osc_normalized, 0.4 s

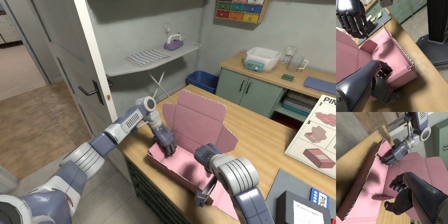R 457 -45 961, 36 -27 -89, 63 77 2, 41, tips 15 18 124, 21 75 125, 4 75 125, -12 75 122, -27 77 110. L 543 158 871, 4 10 -99, 36 93 11, 52, tips 15 -13 124, 21 -80 125, 4 -80 125, -13 -81 122, -27 -83 109. Base. Head 14 40. Camera 113 21 1487, 74 18 -65, 24 -97 0

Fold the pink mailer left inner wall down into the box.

[0.048, -0.053, -0.012, -0.069, -0.068, 0.116, 0.14, 0.000, 0.000, 0.000, 0.000, 0.000, 0.000, 0.000, 0.000, 0.000, 0.000, 0.000, 0.000, 0.000, 0.000, 0.000, 0.000, 0.000, 0.000, 0.000, 0.000, 0.000, -0.24, 0.000, 0.000, 0.000, 0.000, 0.000, 0.000, 0.000, 0.000, 0.000, 0.002, 0.007, -0.004, 0.000, 0.000, 0.000, 0.000, 0.000, 0.000, 0.000, 0.000]
